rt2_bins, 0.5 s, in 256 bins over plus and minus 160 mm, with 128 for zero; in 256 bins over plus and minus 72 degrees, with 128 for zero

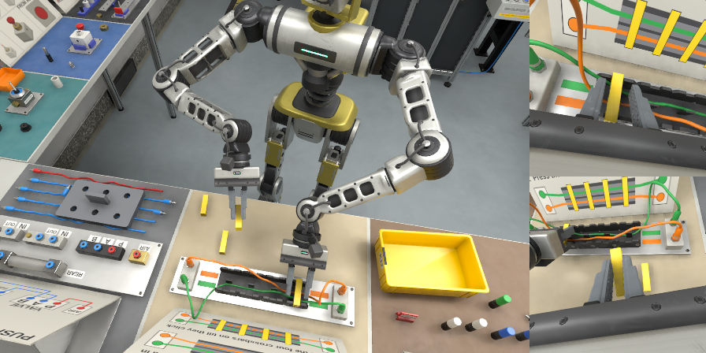R 535 -22 148, 68 34 -65, 45 -89 0, 15. L 621 183 52, 74 19 -64, 26 -97 1, 34. Base. Camera 879 194 877, -54 -23 -81, -42 91 2

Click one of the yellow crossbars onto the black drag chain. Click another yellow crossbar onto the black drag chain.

0 140 129 121 128 129 111 255 118 125 154 128 128 128 177 128 128 128
